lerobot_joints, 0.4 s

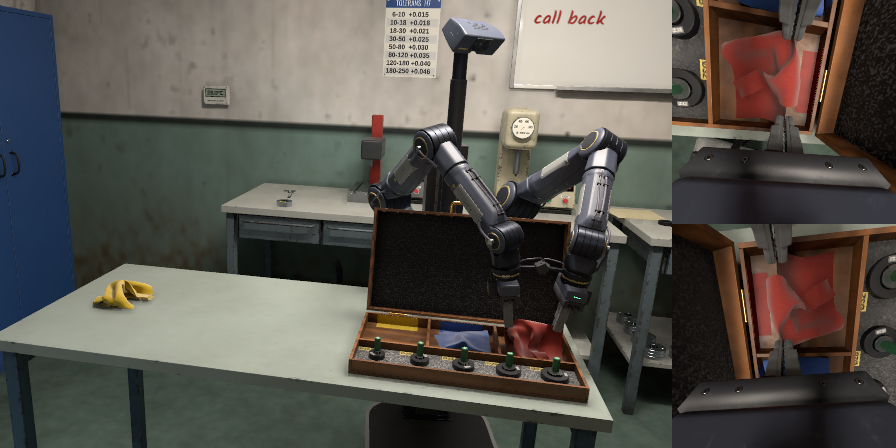R joints -32 64 -5 77 -5 47 -50, 490 93 75, -5 16 -99, 99 -10 -7, 2. L joints 14 47 14 89 -28 53 -80, 503 211 76, -9 -15 -98, -99 11 7, 2. Torso joints 598. Base. Camera 1809 -288 636, -97 -4 -24, -5 100 3
{"right_j1.pos": -31.8, "right_j2.pos": 63.5, "right_j3.pos": -4.9, "right_j4.pos": 77.2, "right_j5.pos": -5.1, "right_j6.pos": 47.1, "right_j7.pos": -50.2, "right_grip.pos": 2, "left_j1.pos": 14.4, "left_j2.pos": 46.9, "left_j3.pos": 14.2, "left_j4.pos": 89.4, "left_j5.pos": -28.3, "left_j6.pos": 52.6, "left_j7.pos": -80.2, "left_grip.pos": 2, "t1.pos": 597.5, "forward.pos": 0.0, "left.pos": 0.0, "turn_left.pos": 0.0}

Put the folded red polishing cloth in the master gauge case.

{"right_j1.pos": -29.7, "right_j2.pos": 65.8, "right_j3.pos": -3.3, "right_j4.pos": 75.7, "right_j5.pos": -3.4, "right_j6.pos": 49.3, "right_j7.pos": -50.8, "right_grip.pos": 0, "left_j1.pos": 14.2, "left_j2.pos": 49.8, "left_j3.pos": 13.6, "left_j4.pos": 86.9, "left_j5.pos": -28.2, "left_j6.pos": 56.0, "left_j7.pos": -81.2, "left_grip.pos": 0, "t1.pos": 597.5, "forward.pos": 0.0, "left.pos": 0.2, "turn_left.pos": 0.0}
